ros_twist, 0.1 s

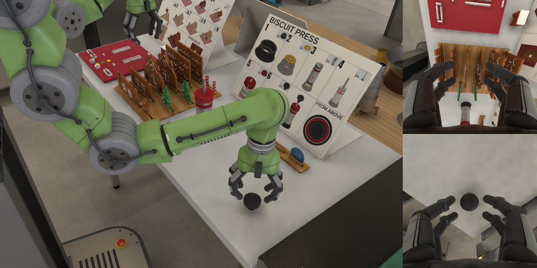R 462 -289 61, 0 0 -100, 85 -53 0, 51, tips 18 -34 146, 18 33 146, -18 33 146, -18 -33 146. L 397 382 185, 0 0 -100, 97 26 0, 57, tips 19 37 147, 18 -36 146, -18 -36 147, -18 37 146. Base. Camera 116 -767 735, 30 70 -65, 92 -40 0

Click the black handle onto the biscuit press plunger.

right_twist: {linear: {x: 0.003, y: -0.007, z: -0.072}, angular: {x: 0.00, y: 0.00, z: 0.00}}
right_gripper: {position: 0.054}
right_thumb: {thumb_x: 0.000, thumb_y: -0.021, thumb_z: 0.007}
right_index: {index_x: 0.000, index_y: 0.026, index_z: 0.006}
right_middle: {middle_x: 0.000, middle_y: 0.026, middle_z: 0.006}
right_ring: {ring_x: 0.000, ring_y: -0.026, ring_z: 0.006}
left_twist: {linear: {x: 0.000, y: 0.000, z: 0.000}, angular: {x: 0.00, y: 0.00, z: 0.00}}
left_gripper: {position: 0.057}
left_thumb: {thumb_x: 0.000, thumb_y: 0.000, thumb_z: 0.000}
left_index: {index_x: 0.000, index_y: 0.000, index_z: 0.000}
left_middle: {middle_x: 0.000, middle_y: 0.000, middle_z: 0.000}
left_ring: {ring_x: 0.000, ring_y: 0.000, ring_z: 0.000}
cmd_vel: {linear: {x: 0.000, y: 0.000}, angular: {z: 0.00}}
